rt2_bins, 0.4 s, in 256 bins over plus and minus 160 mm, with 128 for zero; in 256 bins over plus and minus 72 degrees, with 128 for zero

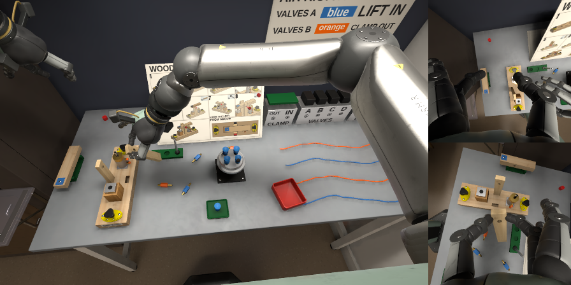R 499 191 192, 2 61 -80, 96 20 17, 20, tips 0 -21 144, 23 78 145, 0 17 146, -23 78 145. L 630 354 351, 43 -1 -90, -19 -98 -8, 50, tips 0 35 145, 23 -99 132, 0 -33 146, -23 -102 129. Base. Camera 131 -4 665, 61 -6 -79, -9 -100 0

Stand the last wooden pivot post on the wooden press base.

0 120 185 113 165 141 119 244 128 129 127 128 128 128 128 127 127 128 128 128 128 128 128 128 128 128 153 128 128 128 128 128 128 128 128 128 128 128 128 128 128 128
